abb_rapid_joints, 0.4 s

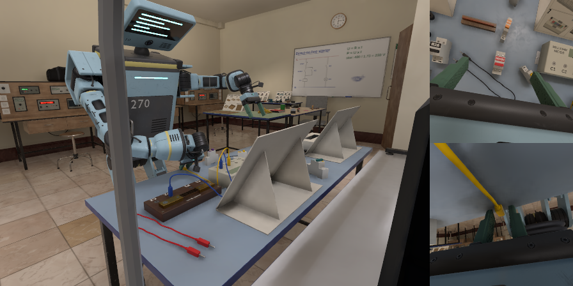R joints 62 4 -76 78 89 -96 82, 263 62 17, -69 14 -71, -19 -98 0, 26. L joints 109 95 -92 127 73 -66 36, 415 447 244, 50 0 -87, 0 -100 0, 110. Torso joints 480. Base. Camera 1098 -587 390, -68 70 -24, 72 69 -1
T_ROB_R: MoveAbsJ [62.0,3.9,-76.2,78.2,89.4,-96.0,82.5], vmax, fine, tool0;
T_ROB_R: g_MoveTo 25.9;
T_ROB_L: MoveAbsJ [109.1,94.9,-91.9,127.4,73.1,-66.0,36.2], vmax, fine, tool0;
T_ROB_L: g_MoveTo 110.0;
Set_torso [479.6];
Set_base [0.0,0.0,0.0];

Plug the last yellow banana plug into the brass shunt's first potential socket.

T_ROB_R: g_MoveTo 0.0;
Set_base [0.0,0.1,0.0];
